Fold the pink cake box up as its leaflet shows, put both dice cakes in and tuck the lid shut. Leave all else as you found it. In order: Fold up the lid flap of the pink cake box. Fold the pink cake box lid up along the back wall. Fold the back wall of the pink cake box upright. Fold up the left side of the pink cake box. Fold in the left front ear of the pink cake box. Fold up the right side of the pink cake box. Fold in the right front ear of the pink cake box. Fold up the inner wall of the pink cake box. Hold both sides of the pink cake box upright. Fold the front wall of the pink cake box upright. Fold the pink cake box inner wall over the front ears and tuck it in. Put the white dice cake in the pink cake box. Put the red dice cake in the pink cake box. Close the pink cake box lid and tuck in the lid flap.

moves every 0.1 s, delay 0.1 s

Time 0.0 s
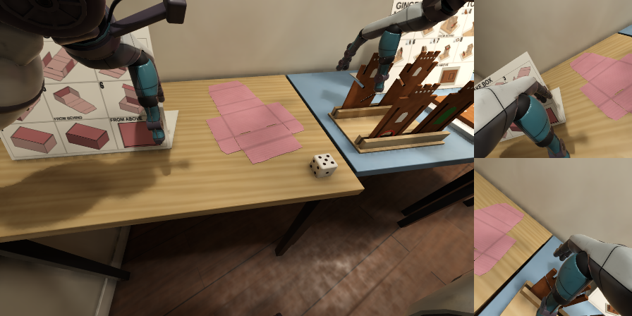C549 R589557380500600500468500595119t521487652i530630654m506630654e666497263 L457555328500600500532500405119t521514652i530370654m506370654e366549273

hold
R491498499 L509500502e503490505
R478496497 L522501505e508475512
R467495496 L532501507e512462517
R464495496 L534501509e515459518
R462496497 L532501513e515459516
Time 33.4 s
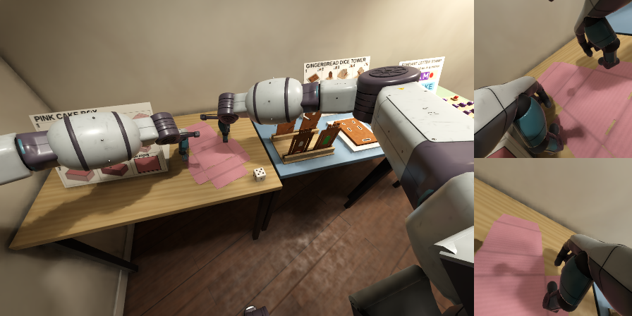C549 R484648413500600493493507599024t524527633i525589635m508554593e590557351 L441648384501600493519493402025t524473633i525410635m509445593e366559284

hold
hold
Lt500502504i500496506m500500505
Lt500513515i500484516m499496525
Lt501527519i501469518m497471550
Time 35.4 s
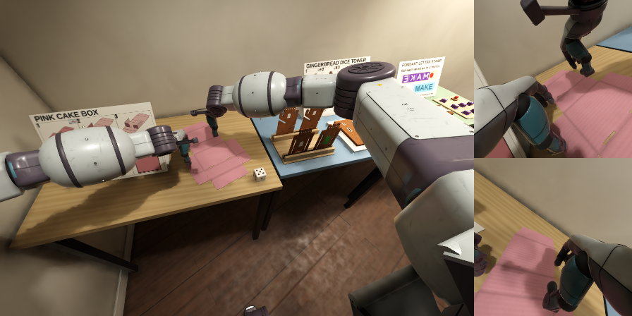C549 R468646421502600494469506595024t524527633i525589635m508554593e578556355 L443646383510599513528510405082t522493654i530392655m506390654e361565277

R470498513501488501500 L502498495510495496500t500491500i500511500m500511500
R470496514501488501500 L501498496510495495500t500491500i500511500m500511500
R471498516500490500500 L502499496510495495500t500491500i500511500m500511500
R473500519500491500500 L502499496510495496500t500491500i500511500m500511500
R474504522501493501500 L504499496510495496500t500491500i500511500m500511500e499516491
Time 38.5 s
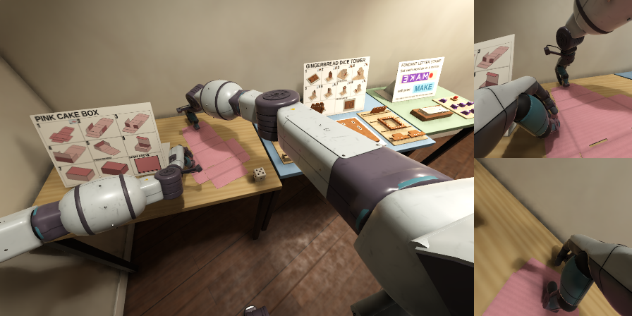C549 R436660449502600497447504585024t524527633i525589635m508554593e527572351 L445655380519583552550537422010t524455652i530425654m506424655e361591262

R500502501 Lt496507502
R501501499e505495502 Lt496508502
R502501497 Lt495509502
R504501496 Lt495510502
R503501496 Lt495510502
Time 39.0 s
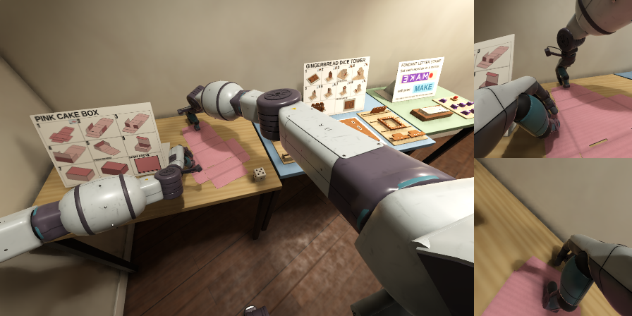C549 R437661448501600497447503585024t524527633i525589635m508554593e529572352 L445655380519583552550537422010t523455652i530425654m506424655e361591262

R502501496500500500500 Lt494511502
R502501497501500500500 Lt494512502
hold
R501501499501500501500 Lt494513503
R501500500503500502500 Lt493513503
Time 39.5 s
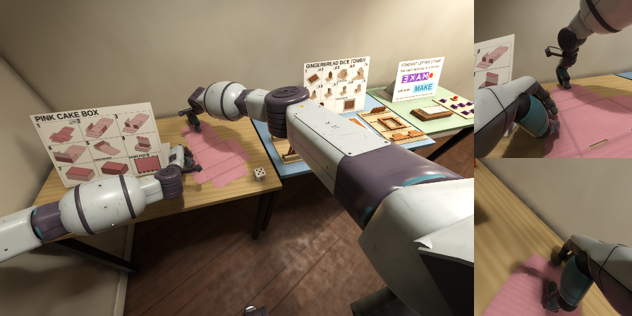C549 R438661446501600498447502585025t524527633i525591635m508554593e534571353 L445655381520583552550537422012t523457652i530425654m506424655e361591262

R502499499505500503500i500497499 Lt493514503
R502497499508500505500 Lt493514502
R502496499511500507500t500501500i500499500 Lt493515502
R502497497513500508500t501504500i501497499m500500498 Lt493515502
R502497496513500508500t501500500i500499500m500500501
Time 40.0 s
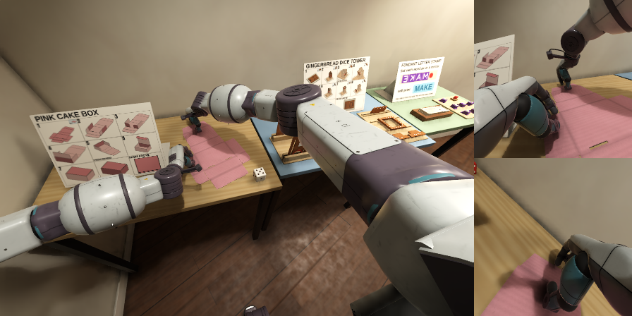C549 R439660446494599510447489584024t524527633i525589635m508554593e543570354 L445654381520583552550537422012t522457653i530425654m506424655e361591262

R502497495512499508500t500499500i500499500m500500501e529515497 Lt493516502
R503497495511500508500m500500501e528519494
R504498494510500507500 Lt492516502
R504499492510500507500 Lt492516502
R506500491508500505500 Lt492517502
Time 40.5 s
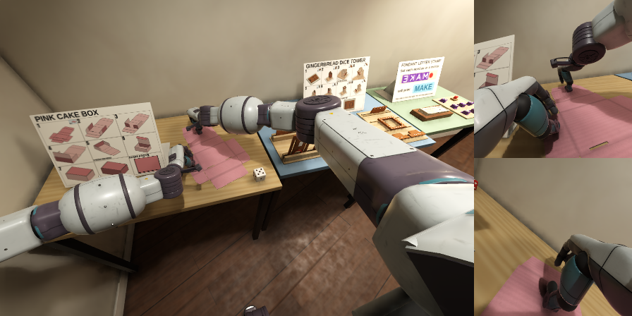C549 R440658444483595528450467580023t524528633i525589635m508554593e558578353 L445654381519583552550537422013t522458653i530425654m506424655e360591262

R508501490506500504500
R508502489504500502500t500497501
R508502490503500502500t500497501
R505503494t500496501 Lt492518502
R502504500500500500500t500496501
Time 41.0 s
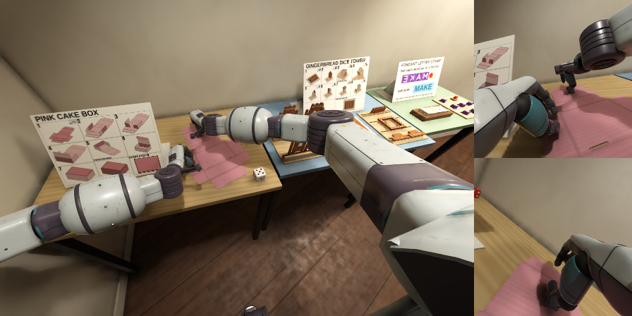C549 R443656438476590538452456576022t524529633i525589635m508554593e568586349 L445654381519583552550538422013t522458653i530425654m506424655e360591262

R494505509498500498500
R489505516495500497500t500496501e477482510
R488502519491500494500t500498500e469469514 Lt492519502e501500502
R490498519487500492500e465464514
R490493518485500490500t500500499e462467511
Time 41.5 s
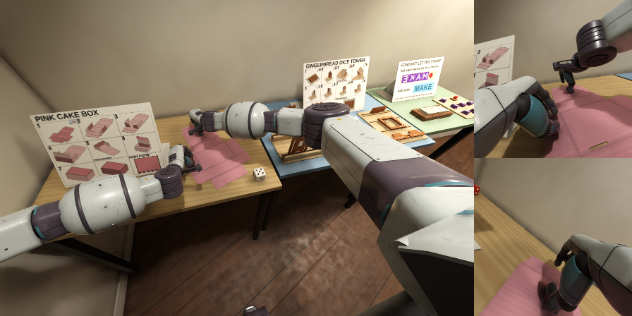C549 R442656441479592533451461578026t524525634i525589635m508554593e561579352 L445654381519583553550538422013t521458653i530425654m506424655e360590263

R491491516484500490500t500502500e459475507 Lt493519501
R492486512484500490500t500503500e461483503
R495479509484500490500e464485501
R496477506485500490500e463484500
R497480504486500491500e460486498
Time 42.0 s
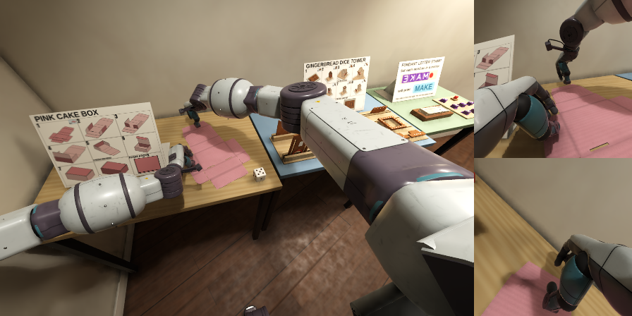C549 R438651447497600505447494585024t524527634i525589635m508554593e542567355 L445654381519583553550538422016t521461652i530425654m506424655e361590262

R497486503490500494500 Lt492517503
hold
R500502500
hold
Lt492517502
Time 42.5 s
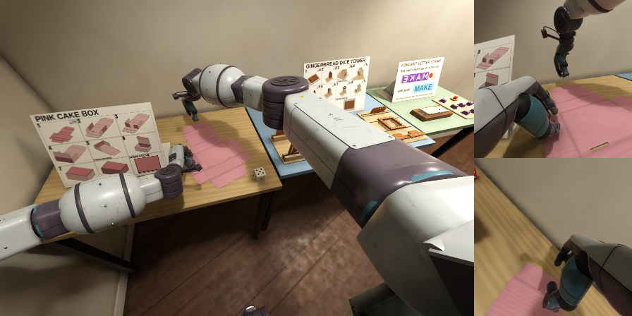C549 R438645447505599491447511584024t524527634i525589635m508554593e531564354 L445654381519583552550538422014t522459653i530425654m506424655e361590263

hold
L499510499
R499502501
Lt493516502
R500502501
hold
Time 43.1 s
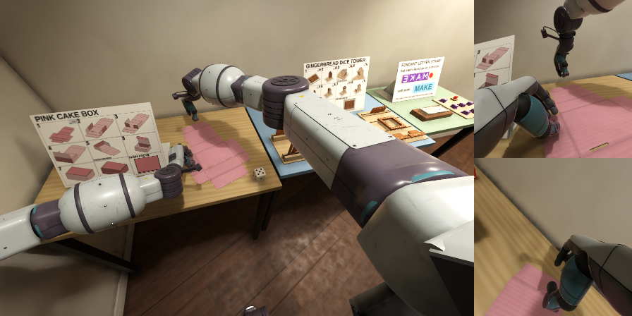C549 R438645447505599491447510584024t524527634i525589635m508554593e531564354 L445654381519583552550538422015t521460653i530425654m506424655e360590263

hold
R498518504501500501500
R496533507501501501500 Lt493515502
R496539505
R496528504
R499519502501500500500
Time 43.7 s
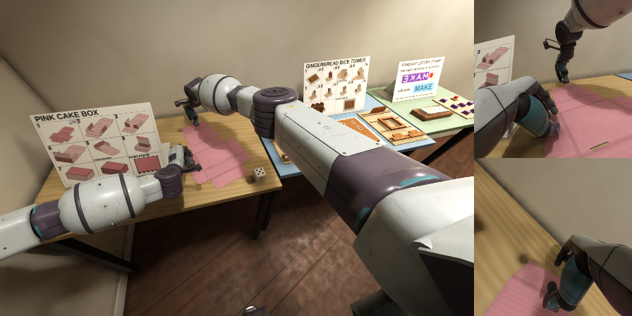C549 R437654449504600491448510585024t524527634i525589635m508554593e525570351 L445654381519583552550538422014t522459653i530425654m506424655e360590262

R501514501 Lt493515501
R501509501
R500507501
hold
Ri500501500
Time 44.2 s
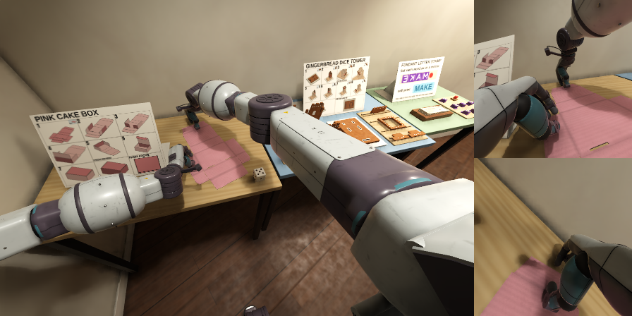C549 R437661449504600492448509585024t524527634i525588635m508554593e522574349 L445654381519583552550538422015t522460653i530425654m506424655e360590262

hold
Lt493514502
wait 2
R500502500499500499500
R501502498
R502502497499500499500 Lt493514502
R504502497 Lt492513502
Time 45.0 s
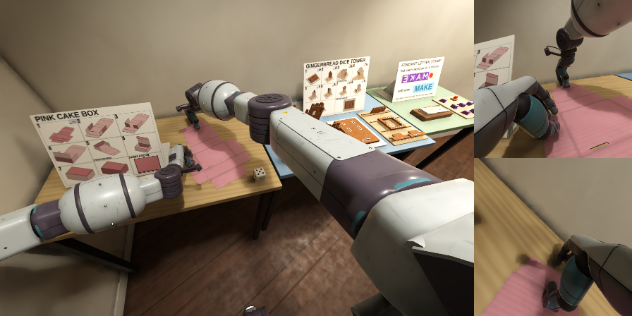C549 R437661449505600492448509585024t524527634i525589635m508554593e522574350 L445654381519583552550538422014t522460653i530425654m506424655e360590263

R503502496
R503502497
R502502497
R502502498
R501501499i499500501e504496502
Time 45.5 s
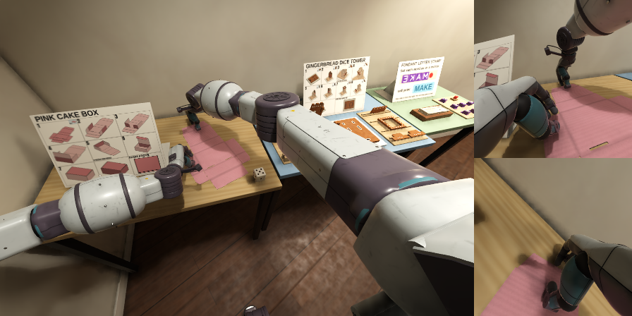C549 R439661447505600492448510585024t524527634i525589635m508554593e527573351 L445654381519583552550538422014t521459653i530425654m506424655e360590263

R501501500i500500501
R501500500500500500500
R501499499501500501500i500499500
R501498500503500502500
R501497500505500503500
